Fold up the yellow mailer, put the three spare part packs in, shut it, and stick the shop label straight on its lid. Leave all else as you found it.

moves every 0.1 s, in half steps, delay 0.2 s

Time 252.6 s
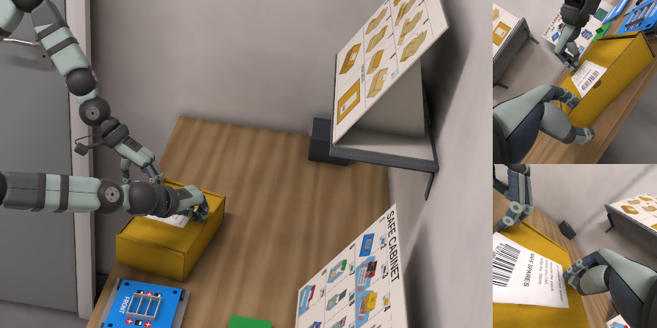C533 R495739555526592530570460559000t512541600i522540604m503538603r489542603e401691500 L465740582517598493408518533050t512492604i520430605m505429605r491466555e395646623

R499498494 L501494498
R496486492 L503484499
R494474494 L502478497m500502500
R489462491500502500500t496494502r500501500 L499472497t500501500i500498500m501498500
R474456478500506500500t496485504i502508503m499510503r500509502 L499464502501500498500t500505500i500495500m501494500
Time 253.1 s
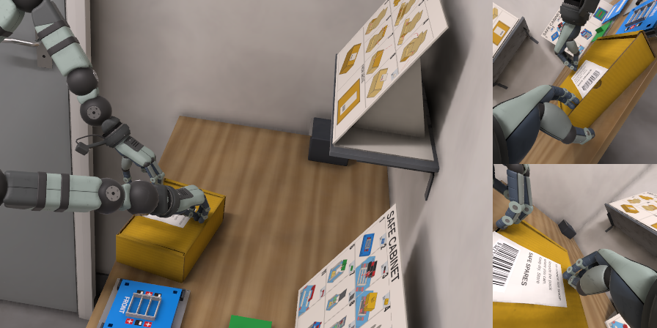C533 R495737554525592530571461559000t512541600i522540604m503539604r489542603e401687498 L466739582517598494407518533049t512492604i520430605m504431605r491466555e394645623

R460450462499510502500t496467505i502526504m497528504r499526502e486430438 L502456508502498497500t500508500i500492500m501490500
R452452452498512503500t496462504i501538502m498538503r499535500 L501452513502498494500t500509500i500491500m500490500
R448460452498512503500t499466500i498532499m500531499r501528498 L502454518502498494500
R446466451498512503500t501480498i497521497m502517497 L505460525502496494500
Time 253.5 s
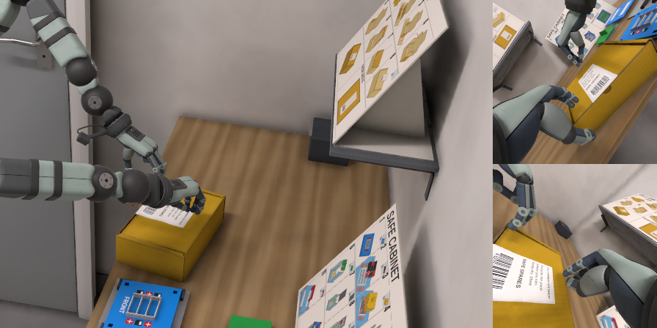C533 R490728548526592528574462555019t509523605i524554608m501555608r488557605e398673486 L466731583518598494407519533061t512497604i520424605m505424605r491466555e389640624

R445472449497512505500t502490499i498512498m502508498r501507498 L506464530502496494500
R443478448497512505500i498509497r500504499 L507468533502498494500
R443480448498512503500t502499500i498507498 L507470536502498494500
R443482448498512503500i498504498 L508474539501496496500e486504525
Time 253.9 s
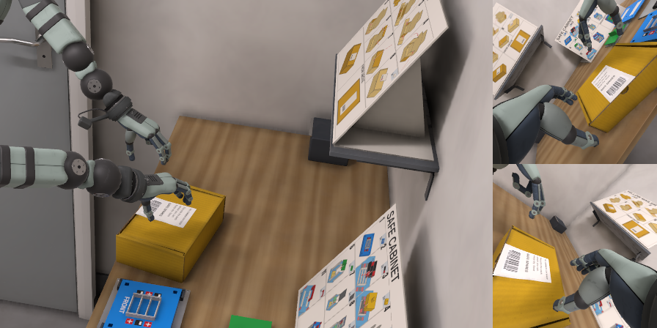C533 R478721537526594524580465549069t510497604i521578607m502580606r490579602e390660474 L468722589523597496408523531070t512502604i520419605m505419605r491466555e384638628

R441484447498514506500i499503498 L509478542502496497500e488506526
R440488449498512506500 L508482543503498495500e490504522
R444490454498510503500t501501500i500503498 L507484540502498494500
R464494471499506502500i499503498m501500499 L504490527
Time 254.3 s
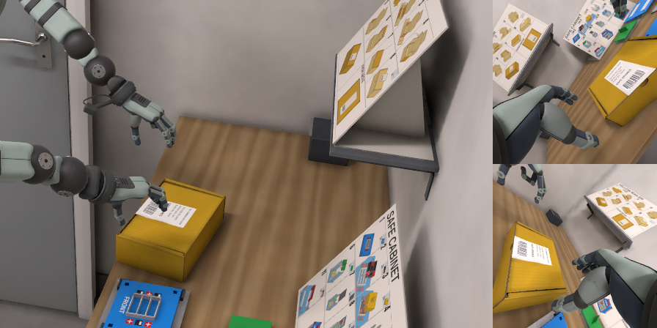C533 R466717526526595520586468541071t511497604i519580607m503581606r489581602e380652464 L470717598526596498408526529070t512502604i520419605m505419605r491466555e380638633

R486498488499502502500i499503498
Ri500503498
Ri500504498
Ri500504498
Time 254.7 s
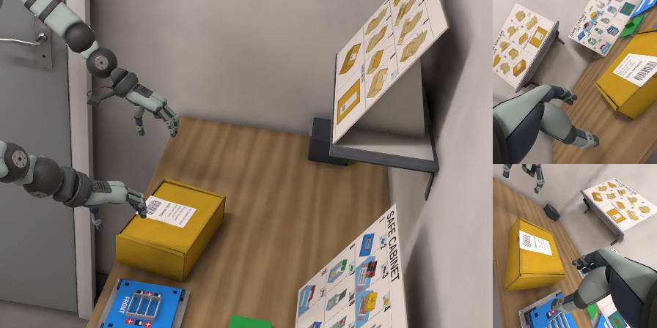C533 R460717521525595518588470537069t512498604i517580607m504581605r489581602e376650461 L471715603528596498408528528070t512502604i520419605m505419605r491466555e379639635

Ri500504498
hold
Ri500503498
Ri500503498
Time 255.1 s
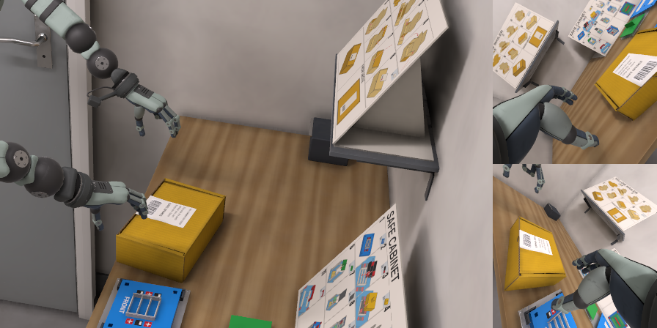C533 R460717521525595518588470538070t512498604i517580607m504581605r489581602e376650461 L471715603528596498408528528070t512502604i520419605m505419605r491466555e379639635

Ri500503498
Ri500504498
Ri500504498
hold
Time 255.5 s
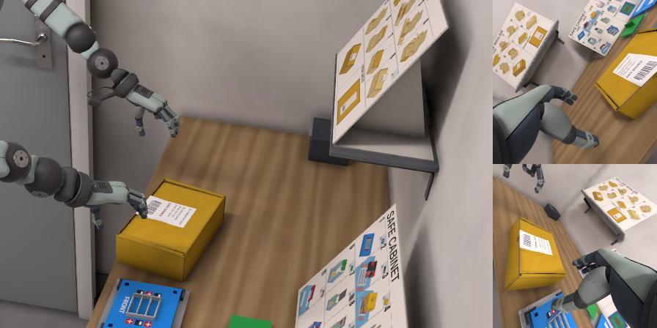C533 R460717521525595518588470538069t512498604i517579607m504581605r489581602e376650461 L471716603528596498408528528070t512502604i520419605m505419605r491466555e379639635

hold
hold
hold
hold
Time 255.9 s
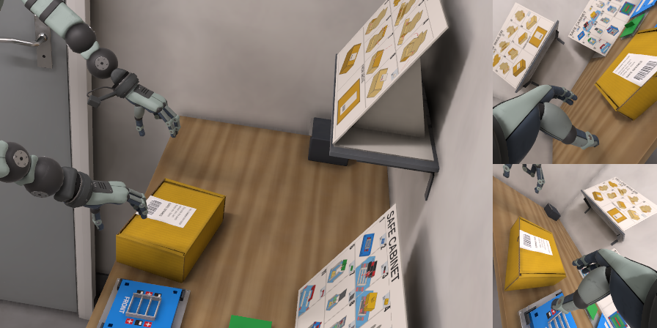C533 R460717521525595518588470538070t512498604i517580607m504581605r489581602e376650461 L471716603528596498408528528070t512502604i520419605m505419605r491466555e379639635

done
